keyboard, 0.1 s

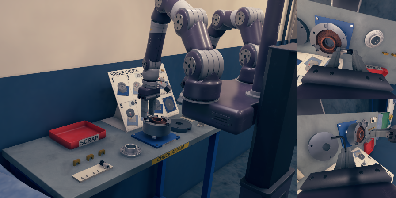R 194 473 1482, -47 71 -53, -47 -71 -53, 5. L 32 482 1303, 0 100 0, -66 0 -75, 38. Base. Camera 616, 2 30 95, 100 -7 0

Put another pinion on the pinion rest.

R> x5 L> a6 s9 e4 x6
